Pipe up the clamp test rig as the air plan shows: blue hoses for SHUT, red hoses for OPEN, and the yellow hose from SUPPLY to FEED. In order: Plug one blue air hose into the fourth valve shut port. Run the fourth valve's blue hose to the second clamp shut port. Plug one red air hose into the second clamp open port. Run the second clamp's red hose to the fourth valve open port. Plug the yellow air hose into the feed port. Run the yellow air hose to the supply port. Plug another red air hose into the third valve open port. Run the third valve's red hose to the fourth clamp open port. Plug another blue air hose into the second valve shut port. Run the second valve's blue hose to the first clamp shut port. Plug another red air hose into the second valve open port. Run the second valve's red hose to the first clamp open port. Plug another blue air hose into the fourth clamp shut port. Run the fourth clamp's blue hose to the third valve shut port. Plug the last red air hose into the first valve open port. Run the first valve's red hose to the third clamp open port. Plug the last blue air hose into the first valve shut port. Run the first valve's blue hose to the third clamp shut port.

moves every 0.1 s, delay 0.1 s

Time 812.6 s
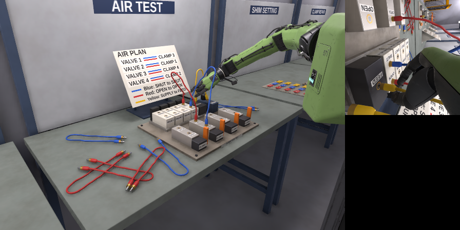C523 R534595547436567538449500414002t520532624i521564625m506533591r488573622e622522513

R500500500501499503500
R499499500502499504500
R499498500502499504500
R499499500502499505500
R499500500503499506500
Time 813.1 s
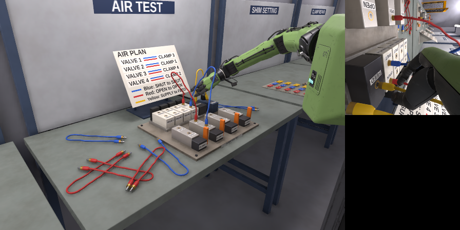C523 R533595547432562538451499413002t520532624i521564625m506533591r488573622e624525513

R499500500503499506500
R499500500503500505500
R498499500502500504500
R499500500502500504500
R500502500501500503500
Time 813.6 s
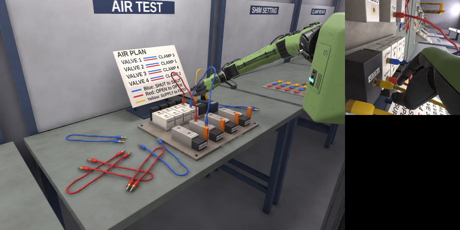C523 R533594547426554540452499412002t520532624i521564625m506533591r488573622e626530511

R500502500500500502500
hold
hold
Rt500506501i500492500
Rt500511499
Ri500492500
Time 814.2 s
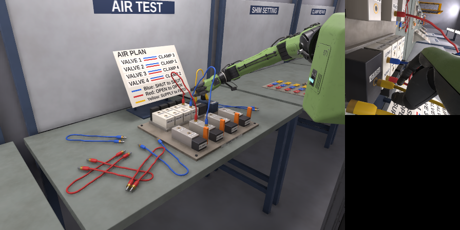C523 R533595547424551540452498412000t520533625i521562625m506533591r488573622e627532511

Ri500494499
hold
hold
hold
hold
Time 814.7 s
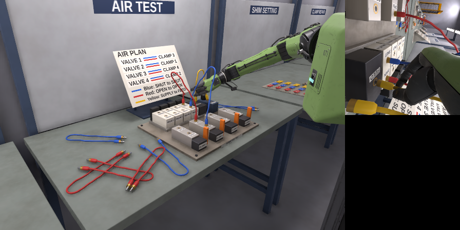C523 R533595547424551540452498412000t520538625i521557626m506533591r488573622e627532511

hold
hold
hold
hold
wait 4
R500502500
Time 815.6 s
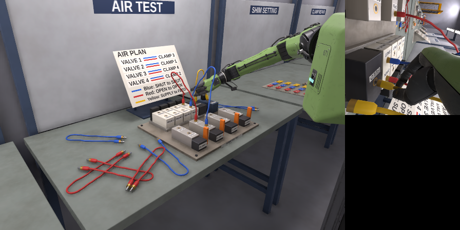C523 R533595547424551540452498412000t520538625i521557626m506533591r488573622e627532511

R500506500e500507500
R500509500e500509500
R500509500
Rt503505499i500493498
Rt505508498i499489496
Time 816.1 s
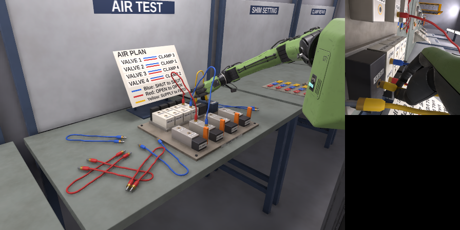C523 R532597547424551540452498412000t517539624i521556626m505533591r488573622e627535511

Rt507511497i499485494
Rt509515494i499484493
Rt510518493
Rt511521491
hold
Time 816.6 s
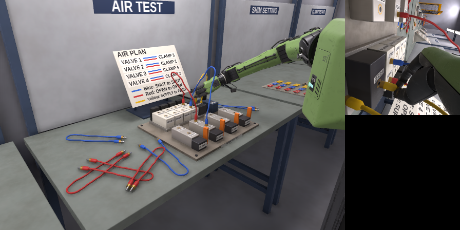C523 R532597547424551540452498412000t518539624i521555625m505534591r488573622e627535511

hold
hold
hold
hold
hold
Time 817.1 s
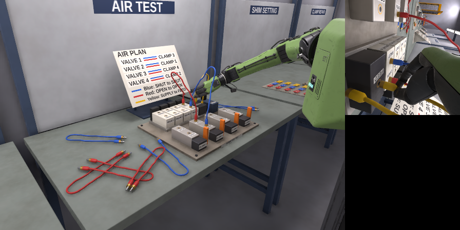C523 R532597547424551540452498412000t518540624i521556625m505534591r488573622e627535511

hold
hold
hold
hold
hold
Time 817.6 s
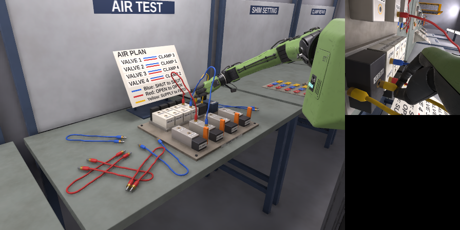C523 R532597547424551540452498412000t518540624i521556625m505534591r488573622e627535511

hold
hold
hold
hold
hold
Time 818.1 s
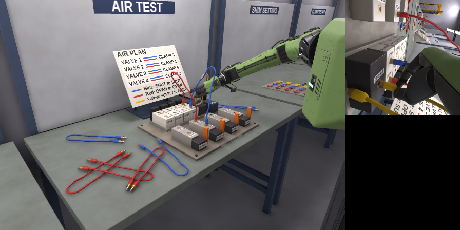C523 R532597547424551540452498412000t518540624i521556625m505534591r488573622e627535511

R501505500
R502505500
R502506500
R502507500
hold
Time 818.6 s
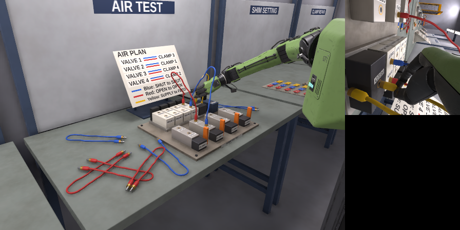C523 R533597547424551540452498412000t518540624i521556625m505534591r488573622e627535511

hold
hold
hold
hold
hold
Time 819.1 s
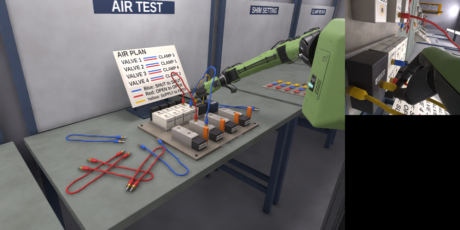C523 R533598547424551540452498412000t518540624i521556625m505534591r488573622e627536511

hold
hold
R501506501e501504500
R501509501
R501510501
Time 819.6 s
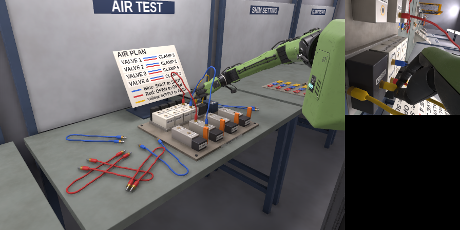C523 R533598547424551540452498412000t518540624i521556625m505534591r488573622e627536511

Rt503505499i499493498
Rt505507498i499490496
Rt507509496i499486494
Rt509513494i499484493
Rt511517492i500484493
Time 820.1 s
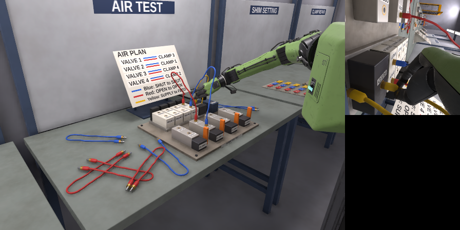C523 R532599547424551540453498412000t517538624i520555625m505533591r488573622e627537511

Rt512521491
hold
R503508501t502506499i498496499
Rt502510498i497493498
Rt503514497i497490497
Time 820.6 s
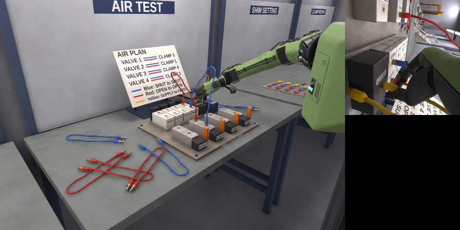C523 R532599547424551540452498412000t518538624i521556625m505533591r488573622e627537511

Rt507518495i499486495
Rt509521492i500484493
Rt511524489
hold
hold
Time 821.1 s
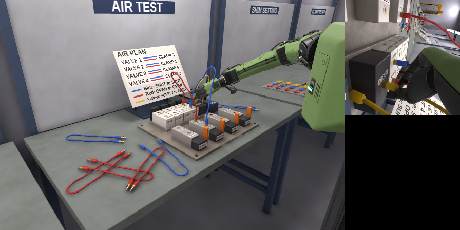C523 R533599547424551540452498412000t517540625i519557626m505534592r488573622e627537511

hold
hold
Rt505504498i502491497
Rt507505497i502486495
Rt509508496i501484494
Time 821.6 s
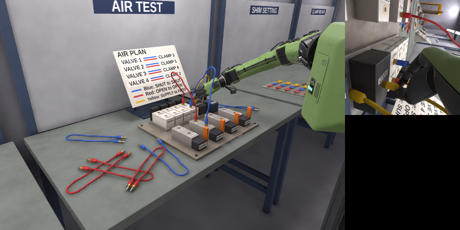C523 R532599547424551540452498412000t517539624i520557626m505534591r488573622e627537511

Rt511513494i500484493
Rt511518492i499484493
Rt511522491
hold
R505508501
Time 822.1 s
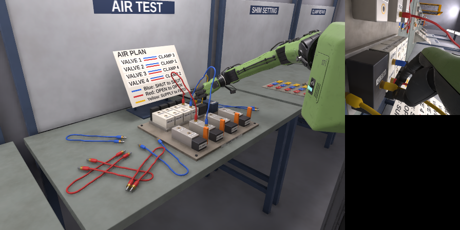C523 R532599547424551540453498412000t520538624i524555625m506533591r488573622e627537511

hold
hold
hold
R504508501
hold
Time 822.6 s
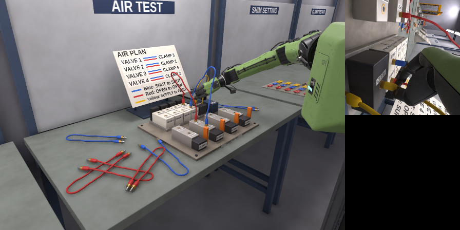C523 R532599547423551540453498412000t520538624i524556625m506533591r488573622e627537511

hold
hold
hold
hold
hold
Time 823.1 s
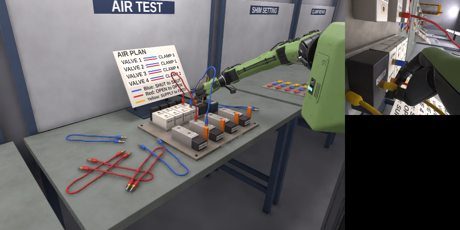C523 R532599547424551540453498412000t520538624i524556625m506533591r488573622e627537511

hold
hold
hold
hold
R504507501
R504504501e502497499
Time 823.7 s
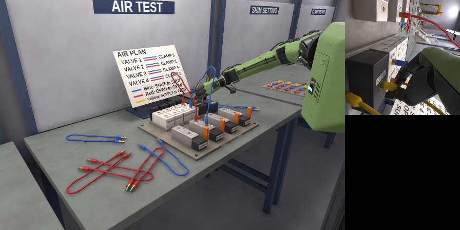C523 R532599547424551540453498412000t520538624i524556625m506533591r488573622e627537511

R504499501e502493499
R504497500e502492499
R503498499
hold
R503500498t492505499i496492497
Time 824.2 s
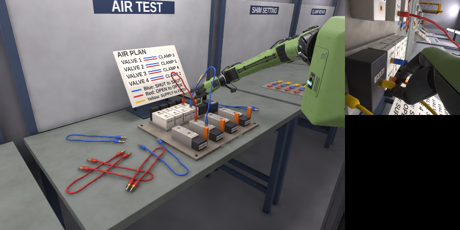C523 R532597547424551540452498412000t525540624i525556626m506533591r488573622e627535511

Rt488507498i496489495
Rt485510496i496485493
Rt489511496i497485493
Rt498505499i497485493
Rt502502499
